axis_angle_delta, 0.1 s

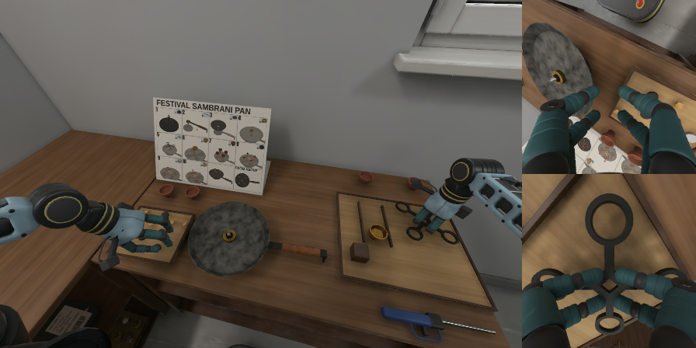R 573 -404 27, 0 -1 -100, 77 -64 0, 11, tips 19 -13 109, 19 14 109, -19 13 109, -19 -12 109. L 324 313 107, 26 -38 -89, -31 84 -45, 23, tips 19 19 131, 19 -20 131, -19 -19 131, -19 20 131. Base. Head 12 45. Camera 133 17 586, 69 15 -71, 21 -98 0

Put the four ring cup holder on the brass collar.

right position: -0.1 0.0 0.4; rotation: 0.13 0.99 -0.10 0.1; gripper: 0.0; thumb: 0.0 0.7 -0.4; index: 0.0 -1.0 -0.6; middle: 0.0 -0.9 -0.6; ring: 0.0 0.8 -0.5
left position: 0.0 0.0 0.0; rotation: -1.00 -0.06 0.03 0.1; gripper: 2.3; thumb: 0.0 0.0 0.0; index: 0.0 0.0 0.0; middle: 0.0 -0.1 0.0; ring: 0.0 0.0 0.0
base: 0.0 0.0 0.0
